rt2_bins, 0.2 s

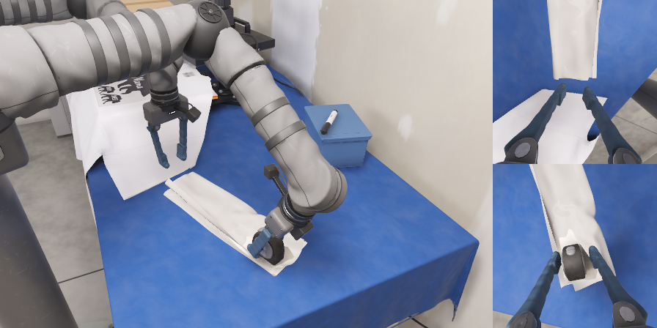R 438 -402 37, 1 44 -90, 100 -2 0, 60. L 416 -84 111, 0 0 -100, -100 3 0, 35. Camera 7 -785 664, 56 59 -59, 73 -69 1

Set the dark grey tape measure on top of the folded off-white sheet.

0 128 128 128 128 128 128 210 128 128 128 128 128 128 183
